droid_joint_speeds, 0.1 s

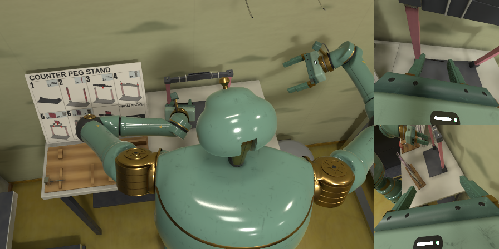R joints 76 50 -70 69 -77 94 70, 543 -236 230, -4 82 -57, 100 5 0, 110. L joints 60 44 -92 125 24 -99 -56, 485 161 115, 86 1 -52, 2 -100 0, 54. Torso joints 360. Base. Camera -277 90 1232, 51 3 -86, 6 -100 0

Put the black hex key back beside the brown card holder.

[0.01, 0.01, 0.00, 0.01, 0.00, 0.00, 0.01, 0.00, 0.11, -0.32, -0.10, -0.55, 0.29, 0.06, 0.10, 0.51, -0.006, 0.000, 0.000, 0.00]
